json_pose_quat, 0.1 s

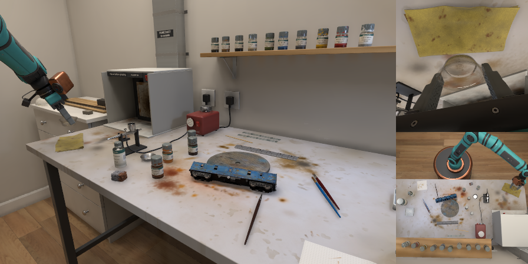R 850 119 101, 21 -37 -90, 86 50 -1, 64. Camera -163 -304 332, 95 -9 -29, -11 -99 -2
{"arm": {"position": [0.850, 0.119, 0.101], "rotation": [0.189, 0.485, 0.847, -0.112], "gripper": 0.064}}

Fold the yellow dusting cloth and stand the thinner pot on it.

{"arm": {"position": [0.854, 0.133, 0.076], "rotation": [0.188, 0.485, 0.847, -0.109], "gripper": 0.062}}
